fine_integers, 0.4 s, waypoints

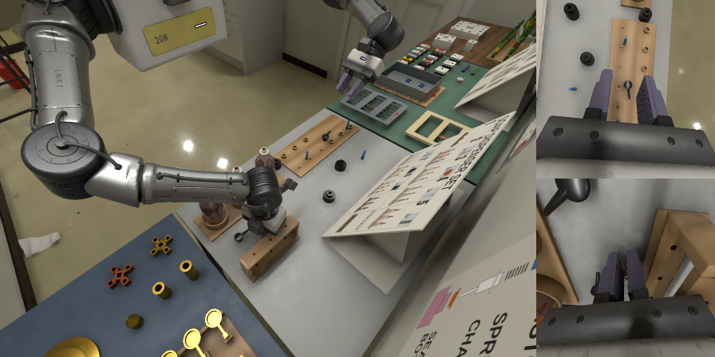R 556 -145 29, 0 0 -100, 97 26 0, 9. L 470 270 206, -5 -70 -71, -100 7 0, 32. Base. Camera 789 -329 608, -47 41 -78, 69 73 -3
55580,-14452,2928,19111,24927,-83,876,47023,27009,20558,16942,-18109,7006,3236,0,0,0

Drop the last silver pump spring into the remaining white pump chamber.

52727,-15784,9233,19109,24925,-83,646,47019,27016,20589,16942,-18109,7006,3236,-3,2,-1
